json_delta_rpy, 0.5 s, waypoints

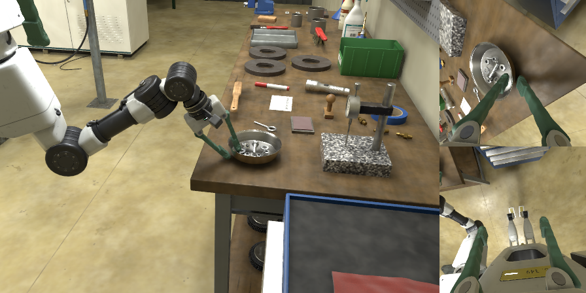R 353 28 419, 0 0 -100, 0 -100 0, 124. L 618 467 29, 48 23 -85, -77 -36 -53, 19. Camera 728 -476 593, -13 85 -50, 99 16 1

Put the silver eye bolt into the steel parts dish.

{"right": {"position": {"x": 0.3, "y": 0.0, "z": 0.1}}, "left": {"position": {"x": -3.9, "y": -0.6, "z": 12.0}, "rotation": {"roll": -0.8, "pitch": 1.8, "yaw": 0.0}}}
